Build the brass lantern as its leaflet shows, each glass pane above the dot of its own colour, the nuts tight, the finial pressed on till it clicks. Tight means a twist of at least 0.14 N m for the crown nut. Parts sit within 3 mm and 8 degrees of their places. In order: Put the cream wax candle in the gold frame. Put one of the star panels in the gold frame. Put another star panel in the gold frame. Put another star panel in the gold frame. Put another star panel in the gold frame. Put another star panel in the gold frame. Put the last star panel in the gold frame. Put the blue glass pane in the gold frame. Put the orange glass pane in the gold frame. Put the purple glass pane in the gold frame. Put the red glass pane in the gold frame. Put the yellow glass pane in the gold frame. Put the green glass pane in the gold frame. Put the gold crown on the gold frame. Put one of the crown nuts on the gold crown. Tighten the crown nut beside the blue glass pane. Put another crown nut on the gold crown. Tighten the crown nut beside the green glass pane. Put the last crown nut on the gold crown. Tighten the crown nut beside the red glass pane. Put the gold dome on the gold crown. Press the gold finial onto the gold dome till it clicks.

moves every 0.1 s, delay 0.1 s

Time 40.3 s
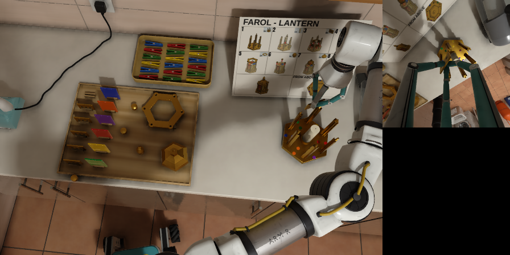C568 R598734362503600491534490406000t500490698i505502699m497502700e573674282

R499505499
R498508499
R499510498i484491492m519489491
R499509498
R499506498
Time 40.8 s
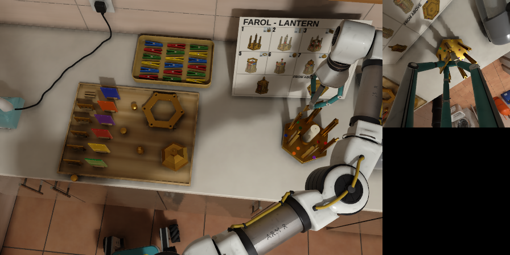C568 R598738362504599488533487406000t500490698i505502699m497502700e572675283

hold
hold
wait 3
R499498497501500501500
R499499497502501502500
R499501497
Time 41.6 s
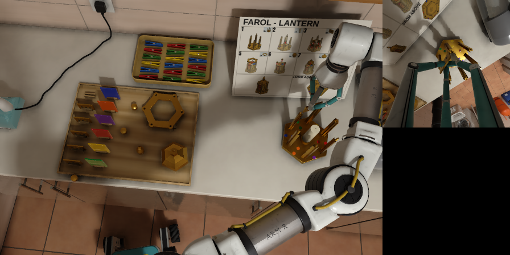C568 R598739362504599489533488406000t500490698i505502699m497502700e572676283

R498502498
R498504498
R498504498
R498505498
R498505498
